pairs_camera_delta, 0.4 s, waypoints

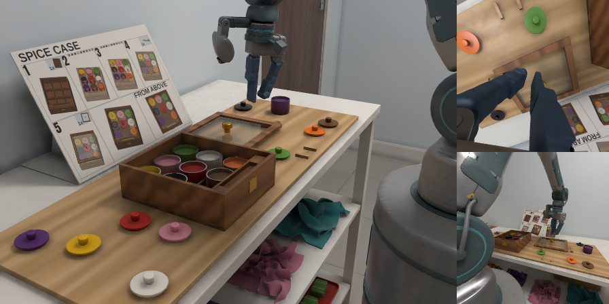R 62 -135 1147, -7 93 36, -94 6 -34, 13. Base. Camera 1270, 0 -91 -41

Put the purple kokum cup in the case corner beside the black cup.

position x=+41 y=-59 z=+137 rotation rx=+1.3 ry=+16.3 rz=+6.2 | base forward=+0 left=+0 turn_left=+0.0
